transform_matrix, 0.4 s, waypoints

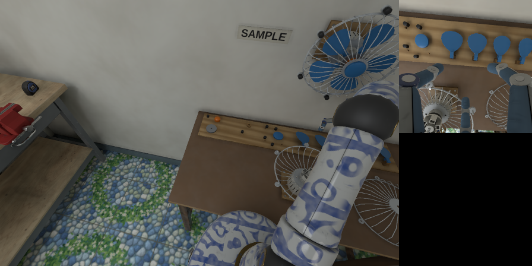R 606 -280 938, 19 1 -98, -42 -90 -9, 93, tips 0 -54 146, 47 27 146, -47 27 147. Base. Camera 14 168 1548, 61 14 -78, 23 -97 0
matrix: 0.884 -0.425 0.195 0.606 -0.434 -0.901 0.007 -0.280 0.173 -0.090 -0.981 0.938; gripper: 0.093; thumb: 0.000 -0.054 0.146; index: 0.047 0.027 0.146; middle: -0.047 0.027 0.147
base: 0.000 0.000 0.000

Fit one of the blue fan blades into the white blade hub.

matrix: 0.370 -0.893 0.254 0.655 -0.924 -0.383 0.000 -0.278 0.098 -0.235 -0.967 0.868; index: 0.048 0.028 0.146; middle: -0.047 0.028 0.146
